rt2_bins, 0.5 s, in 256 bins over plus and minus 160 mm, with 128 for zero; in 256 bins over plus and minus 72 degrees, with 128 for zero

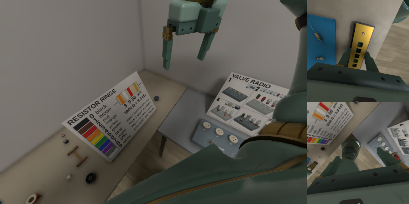R 341 -230 462, 0 0 -100, 0 -100 0, 110. L 70 489 37, 0 0 -100, -86 -50 0, 42. Base. Camera 122 -32 609, 58 -26 -77, -41 -91 0

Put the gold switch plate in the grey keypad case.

0 128 128 128 128 128 128 0 128 128 122 128 128 128 182 128 128 128
